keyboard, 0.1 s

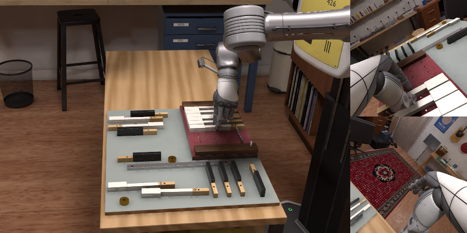R -98 307 1445, 0 100 0, -93 0 -37, 104, tips 9 -10 133, 25 112 135, 7 113 135, -11 113 131. L 158 757 1248, -15 98 -8, -13 6 99, 5, tips 16 -36 134, 16 -67 136, 7 -48 67, -11 -47 60. Camera 810, 2 51 86, 100 -3 0

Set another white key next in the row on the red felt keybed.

L> z5 thumb 0 2 0 index 0 1 -1
